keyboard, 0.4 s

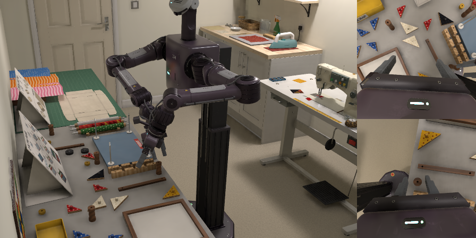R -76 897 1591, 28 89 -35, -79 0 -61, 46. L -135 783 1371, -42 91 5, 13 0 99, 110. Base. Camera 997, 1 41 91, 100 -1 0

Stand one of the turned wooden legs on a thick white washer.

R> a2 f11 w1 x3
